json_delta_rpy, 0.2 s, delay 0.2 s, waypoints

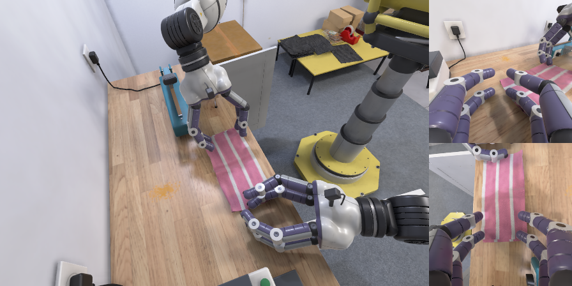R 868 -219 906, 1 44 -90, 93 -35 -16, 89, tips 29 -57 234, 29 58 234, -29 56 234, -29 -58 234. L 982 26 906, 62 -75 -24, -78 -63 -5, 28, tips 29 27 234, 29 -27 235, -29 -27 235, -29 27 234. Camera 1152 145 1469, -34 -51 -79, -76 64 -8

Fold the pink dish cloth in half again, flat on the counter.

{"right": {"position": {"x": 0.0, "y": 0.9, "z": 9.0}, "rotation": {"roll": -0.1, "pitch": 0.0, "yaw": -0.3}, "grip": 0.33, "thumb": {"thumb_x": 0.0, "thumb_y": 12.0, "thumb_z": 0.0}, "index": {"index_x": 0.0, "index_y": -12.0, "index_z": 0.0}, "middle": {"middle_x": 0.0, "middle_y": -10.8, "middle_z": 0.1}, "ring": {"ring_x": 0.0, "ring_y": 12.4, "ring_z": 0.0}}, "left": {"position": {"x": 0.0, "y": 0.1, "z": 8.5}, "rotation": {"roll": 0.1, "pitch": -0.1, "yaw": 0.0}, "grip": 0.13, "index": {"index_x": 0.0, "index_y": -0.1, "index_z": -0.3}, "middle": {"middle_x": 0.0, "middle_y": 0.0, "middle_z": 0.1}, "ring": {"ring_x": 0.0, "ring_y": 0.4, "ring_z": 0.2}}}
